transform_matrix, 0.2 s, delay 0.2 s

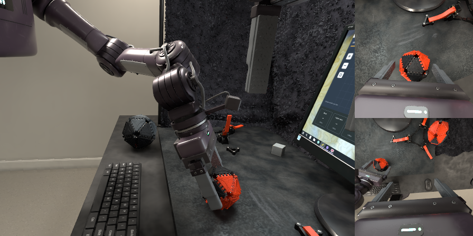R 515 -358 263, 0 0 -100, 0 -100 0, 110. L 540 -159 42, 42 -18 -89, -41 -91 0, 100. Camera 398 -507 286, 15 95 -29, 99 -15 4
right matrix: 1.000 -0.001 -0.002 0.515 -0.001 -1.000 0.000 -0.358 -0.002 0.000 -1.000 0.263; gripper: 0.110
left matrix: 0.811 -0.410 0.417 0.540 -0.366 -0.912 -0.185 -0.159 0.456 -0.003 -0.890 0.042; gripper: 0.100

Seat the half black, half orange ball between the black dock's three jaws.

right matrix: 1.000 -0.001 -0.001 0.515 -0.001 -1.000 -0.001 -0.358 -0.001 0.001 -1.000 0.263
left matrix: 0.811 -0.410 0.417 0.540 -0.365 -0.912 -0.186 -0.159 0.457 -0.001 -0.889 0.041; gripper: 0.060
